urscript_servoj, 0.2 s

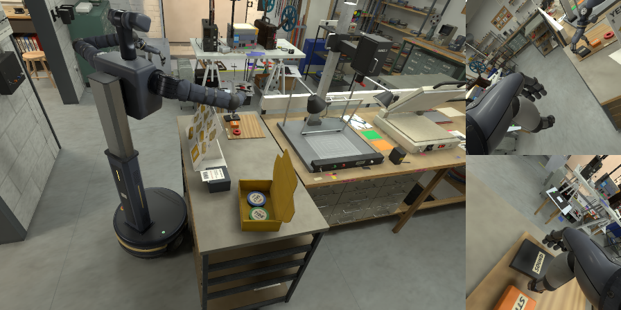R joints 66 46 -86 65 107 -40 -44, 631 -274 907, 0 0 -100, 66 75 0, 82, tips 15 -2 124, 21 96 125, 4 95 125, -13 96 122, -27 95 107. L joints 90 78 -75 131 88 -56 16, 444 210 1200, 13 -11 -99, -75 64 -17, 44, tips 15 -17 124, 21 -76 125, 4 -76 125, -13 -76 121, -28 -79 110. Torso joints 805. Base. Camera -805 -1044 1860, 69 35 -63, 50 -86 8
servoj([1.1504, 0.7976, -1.5029, 1.1363, 1.8597, -0.7061, -0.7671]) # right
rq_move(36) # right
set_thumb([0.015, -0.002, 0.124]) # right
set_index([0.021, 0.096, 0.125]) # right
set_middle([0.004, 0.095, 0.125]) # right
set_ring([-0.013, 0.096, 0.122]) # right
set_little([-0.027, 0.095, 0.107]) # right
servoj([1.5659, 1.3650, -1.3039, 2.2925, 1.5359, -0.9734, 0.2834]) # left
rq_move(139) # left
set_thumb([0.015, -0.017, 0.124]) # left
set_index([0.021, -0.076, 0.125]) # left
set_middle([0.004, -0.076, 0.125]) # left
set_ring([-0.013, -0.076, 0.121]) # left
set_little([-0.028, -0.079, 0.110]) # left
set_torso([0.805])
set_base([0.000, 0.000, 0.0000])

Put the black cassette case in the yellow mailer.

servoj([1.1171, 0.7709, -1.4959, 1.0919, 1.8750, -0.6857, -0.8074]) # right
rq_move(34) # right
set_ring([-0.013, 0.097, 0.122]) # right
set_little([-0.027, 0.097, 0.107]) # right
servoj([1.5600, 1.3667, -1.3081, 2.2945, 1.5288, -0.9664, 0.2836]) # left
rq_move(140) # left
set_index([0.020, -0.076, 0.125]) # left
set_middle([0.004, -0.077, 0.125]) # left
set_ring([-0.013, -0.077, 0.121]) # left
set_little([-0.028, -0.079, 0.109]) # left
set_torso([0.808])
set_base([0.000, 0.000, 0.0001])
